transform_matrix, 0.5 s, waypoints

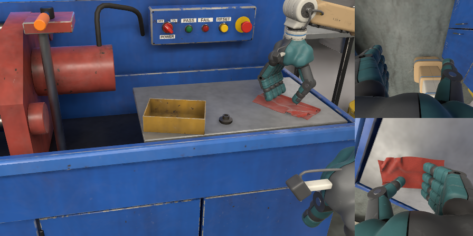R 417 -421 41, 0 0 -100, 59 -81 0, 47, tips 0 -38 180, 43 35 184, 14 35 184, -14 35 184, -43 35 184. L 660 242 87, 0 0 -100, 0 -100 0, 156, tips 0 97 180, 43 -93 183, 14 -93 183, -14 -93 183, -43 -93 183. Camera 968 536 495, -18 -87 -46, -98 20 1
right matrix: 0.807 0.590 -0.003 0.417 0.590 -0.807 -0.001 -0.421 -0.003 -0.001 -1.000 0.041; gripper: 0.047; thumb: 0.000 -0.038 0.180; index: 0.043 0.035 0.184; middle: 0.014 0.035 0.184; ring: -0.014 0.035 0.184; little: -0.043 0.035 0.184
left matrix: 1.000 0.000 -0.002 0.660 0.000 -1.000 0.003 0.242 -0.002 -0.003 -1.000 0.087; gripper: 0.156; thumb: 0.000 0.097 0.180; index: 0.043 -0.093 0.183; middle: 0.014 -0.093 0.183; ring: -0.014 -0.093 0.183; little: -0.043 -0.093 0.183

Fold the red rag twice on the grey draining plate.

right matrix: 0.807 0.590 -0.001 0.418 0.590 -0.807 0.008 -0.418 0.004 -0.007 -1.000 0.027; gripper: 0.046; thumb: 0.000 -0.037 0.180
